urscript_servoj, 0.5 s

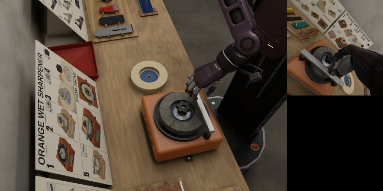R joints 131 3 -119 112 -93 70 -59, 446 58 1049, 0 0 -100, 96 -27 0, 30, tips 13 18 104, 18 60 105, 3 61 105, -10 61 102, -23 63 92. Torso joints 655. Base. Camera 841 322 1676, -32 -47 -82, -84 54 2
servoj([2.2857, 0.0479, -2.0798, 1.9526, -1.6288, 1.2293, -1.0366])
rq_move(159)
set_thumb([0.013, 0.018, 0.104])
set_index([0.018, 0.060, 0.105])
set_middle([0.003, 0.061, 0.105])
set_ring([-0.010, 0.061, 0.102])
set_little([-0.023, 0.063, 0.092])
set_torso([0.655])
set_base([0.000, 0.000, 0.0000])

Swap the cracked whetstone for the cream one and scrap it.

servoj([2.2555, 0.0011, -2.1169, 1.9627, -1.6688, 1.2001, -0.9583])
set_index([0.018, 0.060, 0.106])
set_middle([0.003, 0.060, 0.105])
set_little([-0.023, 0.064, 0.092])
set_base([0.000, 0.000, 0.0006])
